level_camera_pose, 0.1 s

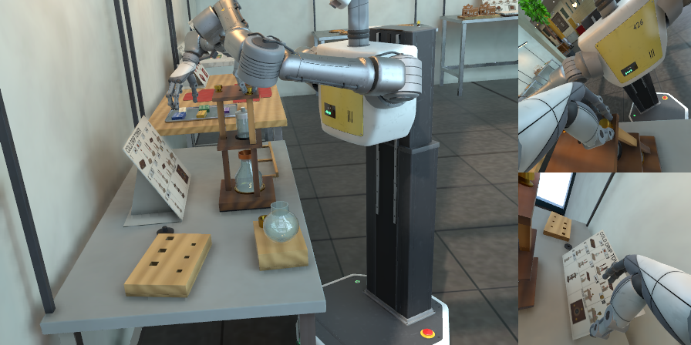R -300 412 1871, 0 100 0, -64 0 -77, 89, tips 10 -1 133, 26 104 135, 7 104 135, -11 44 71. L -55 323 1614, 0 100 0, -86 0 -51, 15, tips 16 -34 134, 26 -62 134, 5 -69 136, -11 -47 60. Base. Camera 727, -3 35 94, 100 7 0
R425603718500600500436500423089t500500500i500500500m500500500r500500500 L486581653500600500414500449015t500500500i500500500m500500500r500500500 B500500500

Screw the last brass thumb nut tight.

L486580653500600500433500425016i499499500m501500500
